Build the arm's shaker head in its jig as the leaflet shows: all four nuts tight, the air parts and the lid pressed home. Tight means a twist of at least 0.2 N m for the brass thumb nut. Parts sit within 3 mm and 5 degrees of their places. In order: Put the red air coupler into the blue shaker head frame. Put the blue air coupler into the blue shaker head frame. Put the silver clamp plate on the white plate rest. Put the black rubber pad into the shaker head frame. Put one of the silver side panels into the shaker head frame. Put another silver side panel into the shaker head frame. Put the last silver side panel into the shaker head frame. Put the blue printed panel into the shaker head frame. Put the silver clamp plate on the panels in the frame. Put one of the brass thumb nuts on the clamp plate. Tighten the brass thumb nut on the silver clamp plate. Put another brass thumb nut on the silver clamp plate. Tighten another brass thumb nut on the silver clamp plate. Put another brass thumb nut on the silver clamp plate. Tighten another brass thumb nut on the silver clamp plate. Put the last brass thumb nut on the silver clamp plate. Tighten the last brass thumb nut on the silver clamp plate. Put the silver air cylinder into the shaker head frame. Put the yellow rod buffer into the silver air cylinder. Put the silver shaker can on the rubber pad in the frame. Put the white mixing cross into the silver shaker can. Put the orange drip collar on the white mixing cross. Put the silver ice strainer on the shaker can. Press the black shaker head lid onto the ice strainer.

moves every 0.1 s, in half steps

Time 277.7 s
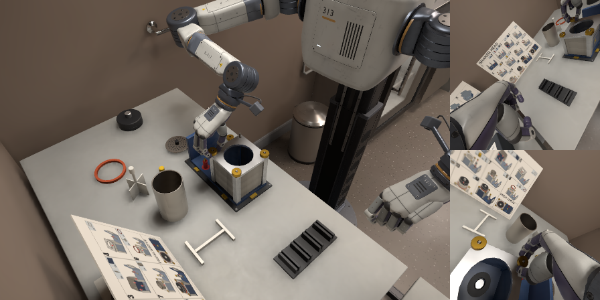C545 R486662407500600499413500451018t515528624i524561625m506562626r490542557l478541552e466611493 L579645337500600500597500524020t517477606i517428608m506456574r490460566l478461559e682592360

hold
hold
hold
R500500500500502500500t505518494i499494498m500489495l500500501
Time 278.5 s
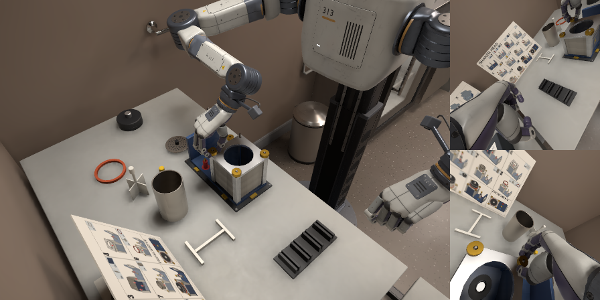C545 R486662407500600500407500463017t514529624i524561625m507562625r489543556l478542551e467612489 L579645337500600500597500524020t517477606i517428608m506456574r490460566l478461559e682592360

R500500500500536500500
R500500500500536500500
R500500500500534500500e508494466
R500500500502532500500e504480467
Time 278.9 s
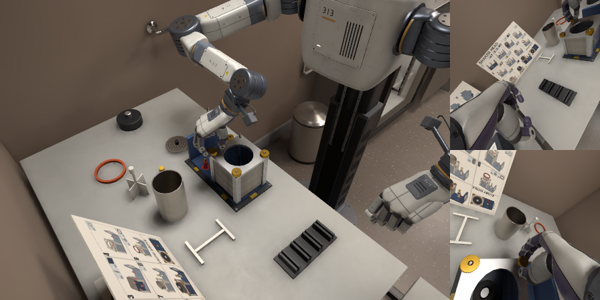C545 R486662407500600499401500486017t513529624i524560625m506563626r489543556l478542551e469613483 L579645337500600500597500524020t517477606i517428608m506456574r490460566l478461559e682592360

R500500502502522500500
Ri498492497m499482492
hold
hold
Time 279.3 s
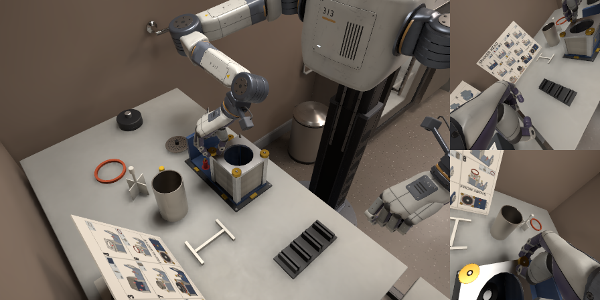C545 R486662407500600500400500496016t516530624i524559624m506563626r489543556l478542551e469611480 L579646337500600500597500524020t517477606i517428608m506456574r490460566l478461559e682592360

R501502504500514500500e502490487
R501502504500526500500e504482477
R501500504502522500500
R501500506502510500500
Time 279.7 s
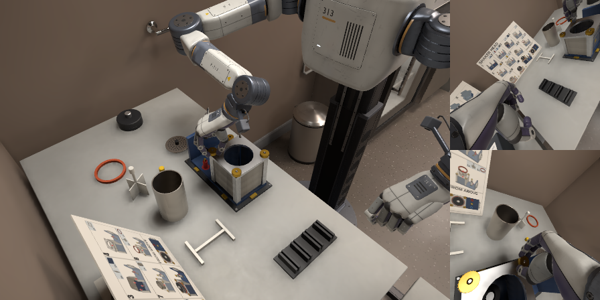C545 R486662407500600500400500507016t515530624i524559624m506563626r489543556l478542551e470609477 L579646337500600500597500524020t517477606i517428608m506456574r490460566l478461559e682592360

hold
hold
Rt503514496i499496499m500490496
Rt499500500i499500500m500499500e498490500
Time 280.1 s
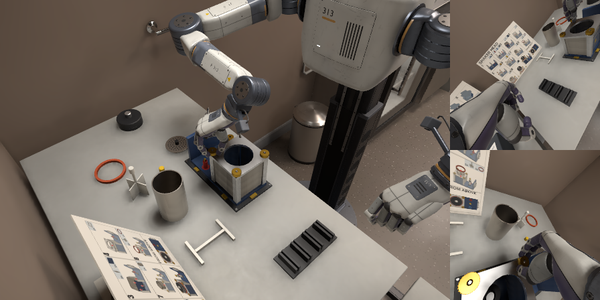C545 R486662407500600500400500508016t515530624i524559624m506564626r489543556l478542551e470609476 L579646337500600500597500524020t517477606i517428608m506456574r490460566l478461559e682592360

Rt500498500i500502500m500502500
Rt500496500i500504500m500504500
R501502504t500492500i500510500m500510499r500499502l500499501
Rt500492500i500511500m500508499r501497503l501498505
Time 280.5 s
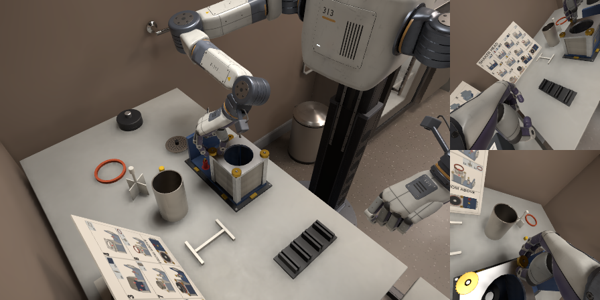C545 R486662407500600500400500509027t515525624i524564625m506569626r489542556l478542551e470608476 L579645337500600500597500524020t517477606i517428608m506456574r490460566l478461559e682592360

Rt500496500m500504499r500498506l500499503
Ri500503500r500499504l501498504
Rl501498503e498492500
Rr500500502e498484498
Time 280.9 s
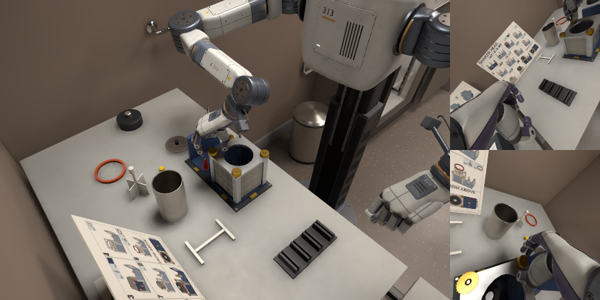C545 R486662407500600500400500508037t515521624i524572625m506573625r490540562l479539556e470607476 L579645337500600500597500524020t517477606i517428608m506456574r490460566l478461559e682592360

Rr500500502l500500502
Rr500500502
Rr500500502l500500501
Rr500500502l500500501
hold
R500498500
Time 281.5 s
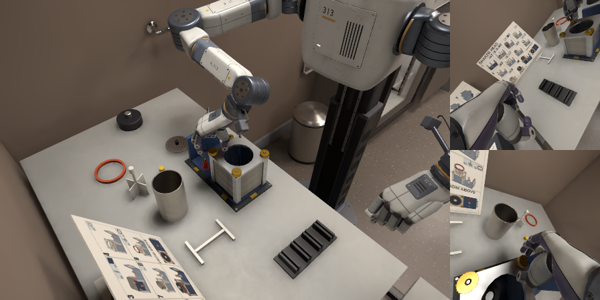C545 R486662407500600500400500508037t515521624i524572625m506573625r490540565l478539559e470606476 L579645337500600500597500524020t517477606i517428608m506456574r490460566l478461559e682592360

R500490500e498484498
R500482500e497472496
R500476500e497466496
R502476500e496470501
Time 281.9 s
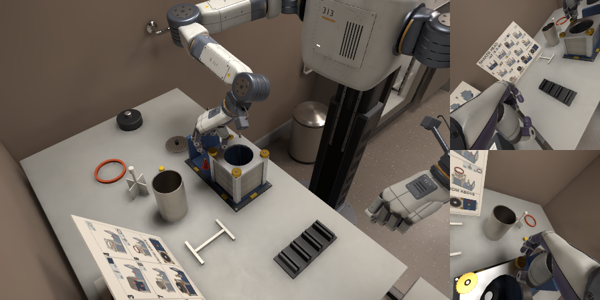C545 R486659407500600500400500508037t515521624i524572625m506573625r490540566l478539559e469601476 L579645337500600500597500524020t517477606i517428608m506456574r490460566l478461559e682592360

Re498484500
R500494500
hold
hold
hold
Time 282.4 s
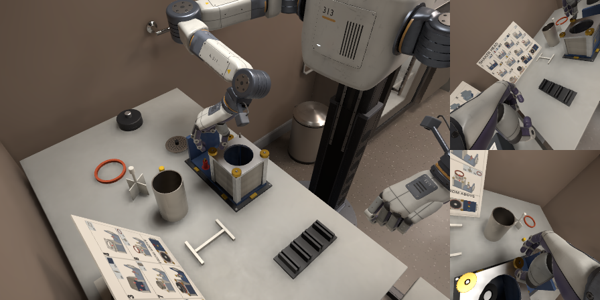C545 R486657407500600500400500508037t515521624i524572625m506573625r490540566l478539559e469599475 L579645337500600500597500524020t517477606i517428608m506456574r490460566l478461559e682592360

R501490504500494500500e497482505
R504480510500486500500e492466514 Le500500500
R505476519500472500500e487456531
R507478529502460500500e484462549
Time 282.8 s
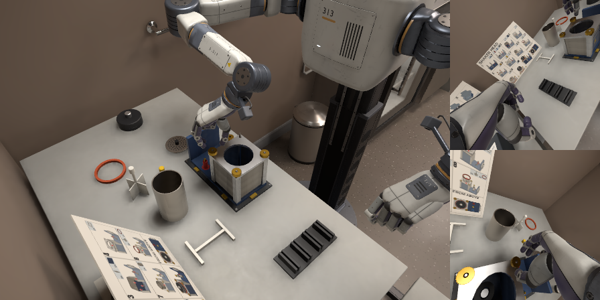C545 R487655408500600500400500502037t515521624i524572625m506573625r490540566l478539559e468594478 L579645337500600500597500524020t517477606i517428608m506456574r490460566l478461559e682592360

R509482541504444499500e478470575
R513484551504430499500e478476597
R516494558502418502500e483494615
R517508564502414502500
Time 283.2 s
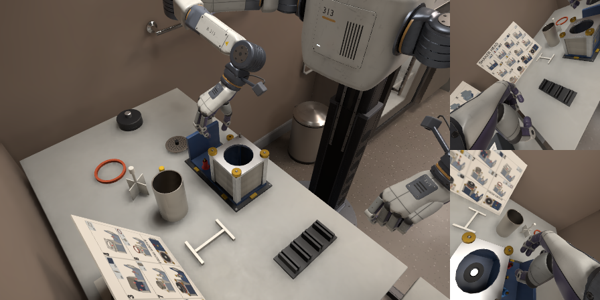C545 R489651418499600502411500454037t515521624i524572625m506573625r490540566l478539559e464589496 L579645337500600500597500524020t517477606i517428608m506456574r490460566l478461559e682592360

R517516566502410502500
R517516566502408502500
R517516566502408502500
R517516566503408504500
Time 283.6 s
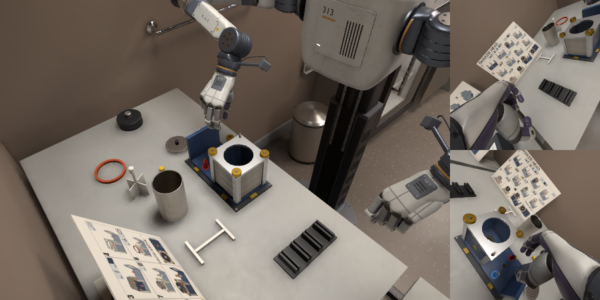C545 R493654432495600503456500410037t515521624i524572625m506573625r490540566l478539559e466591525 L578645337500600500597500524020t517477606i517428608m506456574r490460566l478461559e682592360

R517516562500414502500
R516516560500418502500
R513518555500422502500
R511522553500426502500
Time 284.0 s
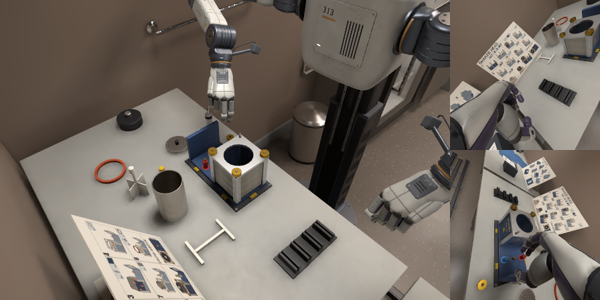C545 R496658444491600500512501401037t515521624i524572625m506573625r490540566l478539559e473591545 L579645337500600500597500524020t517477606i517428608m506456574r490460566l478461559e682592360

R511532551498428500500
R510550547498432500500
R509570543498438500500e503508506 Le500502500
R506586535500450502500
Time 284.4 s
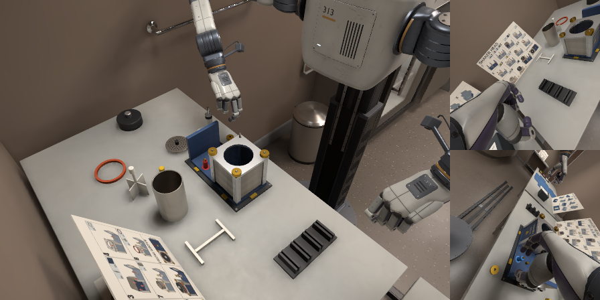C545 R499667453492600494556500417037t515521624i524572625m506573625r490540566l478539559e477593551 L579645337500600500597500524020t517477606i517428608m506456574r490460566l478461559e682592360

R504590524500464502500
R504588513500480500500
R501578508500490500500
R501558504
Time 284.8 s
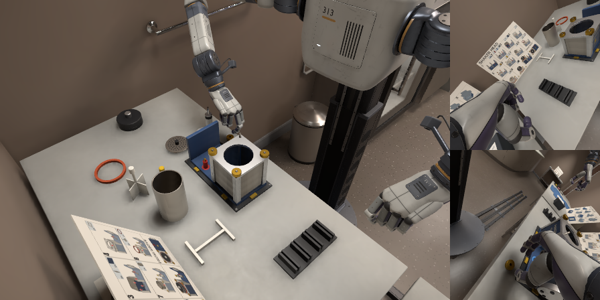C545 R499685457493599493570500428037t515521624i524572625m506573625r490540566l478539559e474597546 L579645337500600500597500524020t517477606i517428608m506456574r490460566l478461559e682592360

R500536502
R500520500
hold
hold
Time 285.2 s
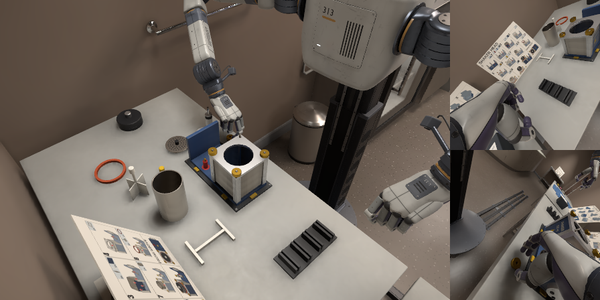C545 R499690457493599493570500429037t515521624i524572625m506573625r490540566l478539559e473599544 L579645337500600500597500524020t517477606i517428608m506456574r490460566l478461559e682592360

R500500500
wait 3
R498514502
R499528504
R501532504
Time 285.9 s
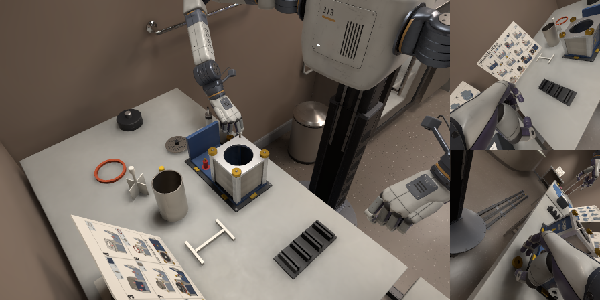C545 R499692457492599493570500429037t515521624i524572625m506573625r490540566l478539559e473600543 L579645337500600500597500524020t517477606i517428608m506456574r490460566l478461559e682592360

R500526502
R500514500
R500506500
hold
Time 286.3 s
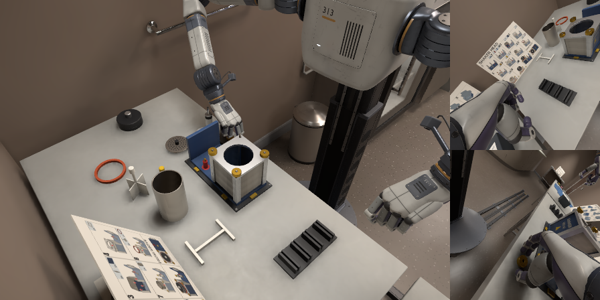C545 R499696458492599493570500429037t515521624i524572625m506573625r490540566l478539559e472601542 L579645337500600500597500524020t517477606i517428608m506456574r490460566l478461559e682592360

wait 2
Rt500505500i500496500m500495500
hold
Rm500495500
Rt500504500i500496500m500495500
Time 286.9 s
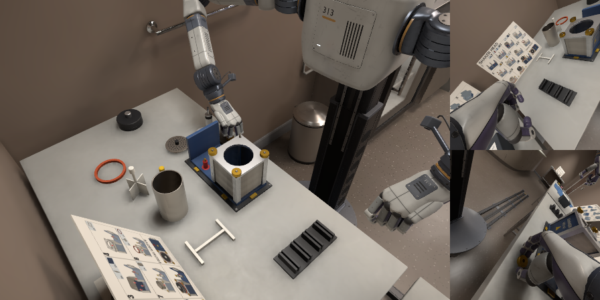C545 R499696458493599493570500429029t515525624i524569625m506568625r490540566l478539559e472601542 L579645337500600500597500524020t517477606i517428608m506456574r490460566l478461559e682592360

Rm500495500
Rt500504500i500496500m500495500
Rt500504500i500496500m500495500
Rt500499500i500496500m500500499
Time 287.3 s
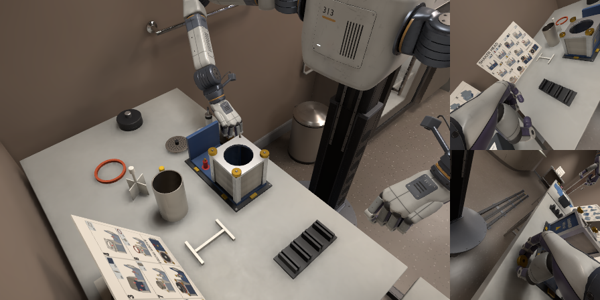C545 R499696458492599493570500429021t515528625i524564625m506564626r490540566l478539559e472601542 L579645337500600500597500524020t517477606i517428608m506456574r490460566l478461559e682592360

Ri500498500
Rt500506499i499500500m500496499
Rt501512497i499498499m500493498r500501498l501501498
Rt501510498i499499499m500495499r500500497
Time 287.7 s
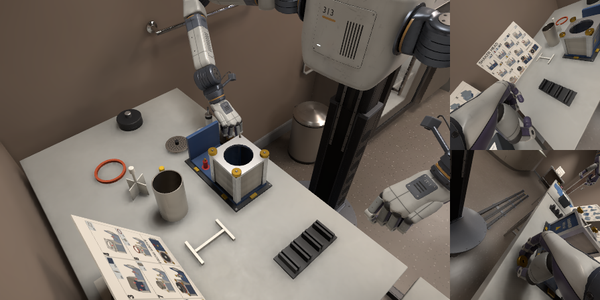C545 R499696458492599493570500429020t515528624i524564625m506563626r490540565l478539559e472601542 L579645337500600500597500524020t517477606i517428608m506456574r490460566l478461559e682592360

R500494500t501509498i500497499m500495498r500500497l501501497
R500482500t500509498m500494498r500500497
R500470498r500500497l500500498
R500468500t500510498r500500497l500500498
